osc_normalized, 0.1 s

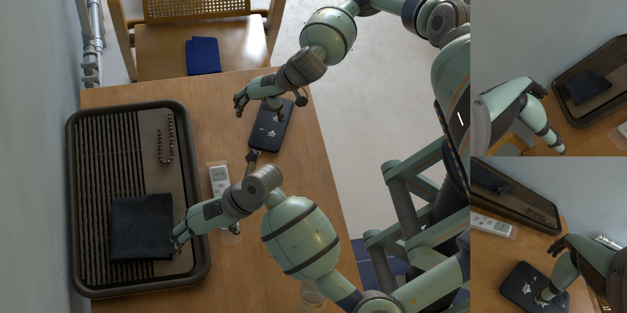R 457 -297 68, 0 0 -100, 93 -36 0, 87, tips 15 -4 125, 24 98 126, 6 98 126, -10 40 66. L 637 94 219, 0 0 -100, -100 0 0, 96, tips 15 12 123, 21 -106 124, 4 -106 125, -13 -107 122. Camera 691 818 1578, -8 -55 -83, -99 15 0

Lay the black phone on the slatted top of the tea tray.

[-0.019, -0.003, -0.042, -0.001, -0.013, -0.014, -1.00, 0.000, 0.000, 0.000, 0.000, 0.017, -0.006, 0.000, 0.011, 0.000, 0.000, 0.000, 0.000, 0.000, 0.000, 0.000, 0.000, 0.000, 0.000, -1.00, 0.000, 0.000, 0.000, 0.000, 0.000, 0.000, 0.000, 0.000, 0.000, 0.000, 0.000, 0.000]
